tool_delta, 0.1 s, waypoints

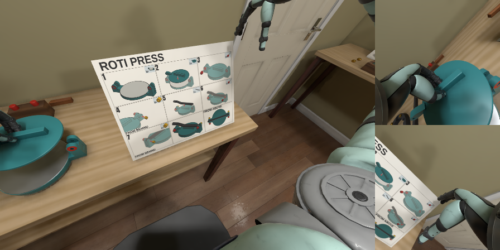R 174 132 401, 0 100 0, -39 0 92, 81, tips 13 -10 103, 18 89 104, 3 89 105. L -413 312 185, 0 100 1, 44 1 -90, 11, tips 12 -28 104, 18 -51 105, 3 -52 105. Base. Camera 439, 6 79 61, 100 -7 0

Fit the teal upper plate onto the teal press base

R499499500500500500500 L473523518499498497489t503484494i499511495m500505498 B500499500
